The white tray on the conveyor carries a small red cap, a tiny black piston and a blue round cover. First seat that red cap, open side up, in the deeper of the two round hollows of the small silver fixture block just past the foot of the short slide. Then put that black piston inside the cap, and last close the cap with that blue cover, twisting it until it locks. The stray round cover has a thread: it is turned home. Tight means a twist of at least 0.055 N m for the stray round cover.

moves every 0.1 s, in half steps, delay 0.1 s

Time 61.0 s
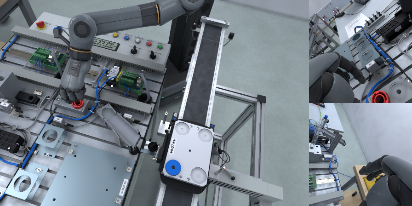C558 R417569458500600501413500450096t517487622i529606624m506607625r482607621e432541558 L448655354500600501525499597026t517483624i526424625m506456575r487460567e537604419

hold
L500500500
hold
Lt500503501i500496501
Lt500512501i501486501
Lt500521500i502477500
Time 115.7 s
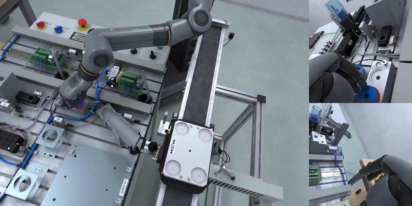C558 R417594458500600501413500450096t517487622i529606624m506607625r482607621e432566557 L446665355500600500584499555020t517472623i525435625m506434624r487460567e545622411

L500498502500464500500m500499500
L500500502500464500500t500497500i500502500m500501500r500500499
L500500500500464498500t500499500i500501500
L500500500500464498500t500497500i500502500
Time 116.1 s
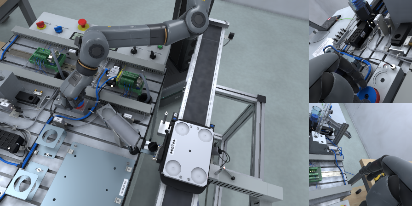C558 R417594458500600501413500450096t517487622i529606624m506607625r482607621e432566557 L446664355500600501566499575020t517471623i525435625m506434624r487459567e544624413

L498500500500464500500t500501500i500499500m500501500
L500502500500464500500
L500502502500466498500i500499500
L500500502500466498500r500500501
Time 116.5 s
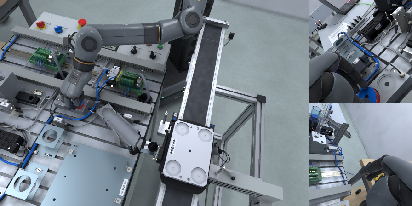C558 R417594458500600501413500450096t517487622i529606624m506607625r482607621e432566557 L446664355500600501543499590018t517470623i525436625m506435624r487459566e539626415

L498500500500468500500m500499500
L500502500498470500500t500496500i500502500m500501500r500500499
L500502500498472499500t500499500i500501500r500501500
L500500500500474498500t500497500i500502500r500500499e476492504
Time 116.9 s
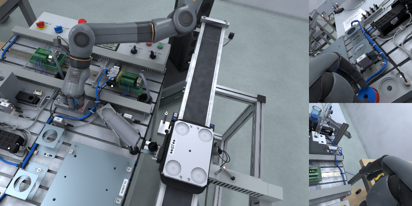C558 R417594458500600501413500450096t517487622i529606624m506607625r482607621e432566557 L446665355500600501517499598017t517469623i525436625m506436624r487459566e533626418

L500502502500476500500t500501500i500499500r500500501
L500502500500478500500i500499500
L500502500500480500500i500499500
L500502500500484500500t500502500
